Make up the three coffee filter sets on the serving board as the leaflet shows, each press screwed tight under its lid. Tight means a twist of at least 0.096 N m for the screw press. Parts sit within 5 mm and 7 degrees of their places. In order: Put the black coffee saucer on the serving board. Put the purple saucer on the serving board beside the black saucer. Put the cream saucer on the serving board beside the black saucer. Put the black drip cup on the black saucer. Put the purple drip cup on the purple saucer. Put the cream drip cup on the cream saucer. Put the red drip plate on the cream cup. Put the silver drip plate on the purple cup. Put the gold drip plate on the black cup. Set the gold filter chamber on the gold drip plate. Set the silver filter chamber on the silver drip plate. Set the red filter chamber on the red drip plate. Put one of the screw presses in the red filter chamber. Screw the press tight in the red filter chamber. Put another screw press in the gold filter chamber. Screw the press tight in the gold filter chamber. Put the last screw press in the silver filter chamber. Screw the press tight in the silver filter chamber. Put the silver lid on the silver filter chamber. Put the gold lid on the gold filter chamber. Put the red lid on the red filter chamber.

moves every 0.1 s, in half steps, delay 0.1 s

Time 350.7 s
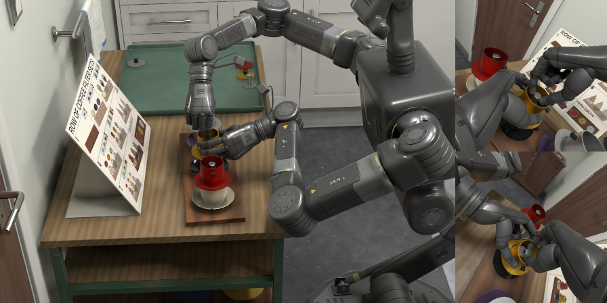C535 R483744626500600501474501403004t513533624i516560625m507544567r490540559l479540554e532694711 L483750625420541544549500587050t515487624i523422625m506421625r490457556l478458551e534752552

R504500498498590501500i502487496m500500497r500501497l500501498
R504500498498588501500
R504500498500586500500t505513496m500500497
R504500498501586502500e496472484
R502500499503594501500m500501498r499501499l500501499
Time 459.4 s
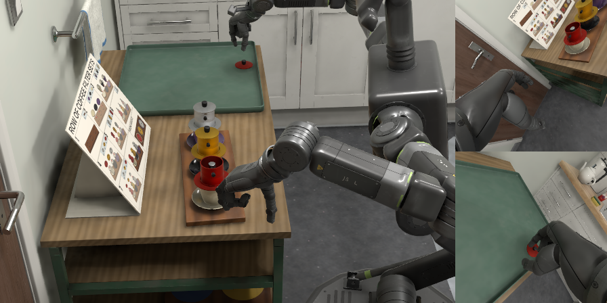C535 R506747770500600500442501582016t515526624i515569626m506543574r490540566l478540559e599698742 L508719514500600501587500450080t515501625i524405626m506406625r490460566l479461560e598688472

R518552606e496510502
R516558593
R513560579
R506560554
R502552533
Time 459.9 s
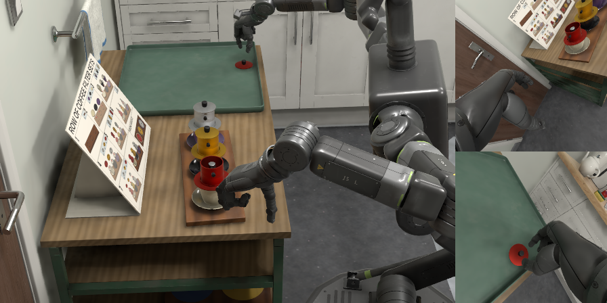C535 R510761792500600500442500582016t515526624i515569626m506543574r490540566l478540559e596700742 L508719515500600501587500450080t515501625i524405626m506406625r490460566l479461560e598688472

R499532514
hold
R499500498
hold
R499498498
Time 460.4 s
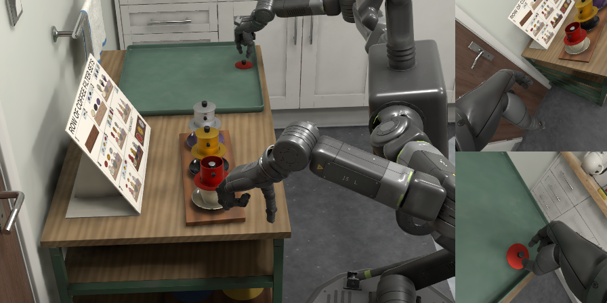C535 R509766794500600500442500582016t515526624i515569626m506543574r490540566l478540559e595701742 L508719515500600501587500450080t515501625i524405626m506406625r490460566l479461560e598688472

hold
hold
R498498496
hold
R498498496
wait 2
R500512500
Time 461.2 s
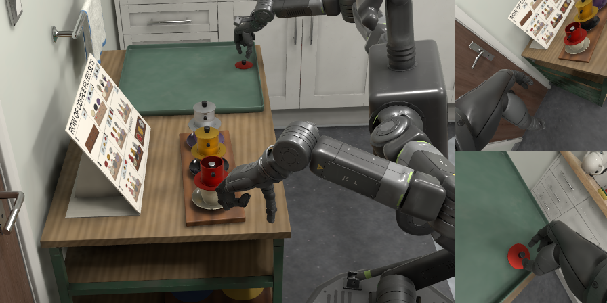C535 R509766793500600500442500582016t515526624i515569626m506543574r490540566l478540559e594701742 L508719515500600501587500450080t515501625i524405626m506406625r490460566l479461560e598688472

R502524499
R502530499
R499522498500498500500
R499514498
R502510499t500503500i500495500
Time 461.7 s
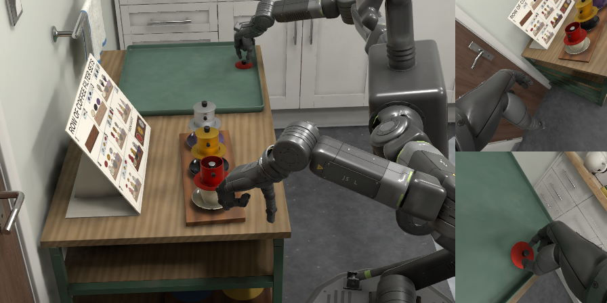C535 R509771793500600500442500581016t515526624i515569626m506543574r490540566l478540559e593703742 L508719515500600501587500450080t515501625i524405626m506406625r490460566l479461560e598688472

R502506499t500505500i500493500
Ri500493500
R500500500t500505500i501493500
Rt500504500i501493500
Rt500504500i501493500
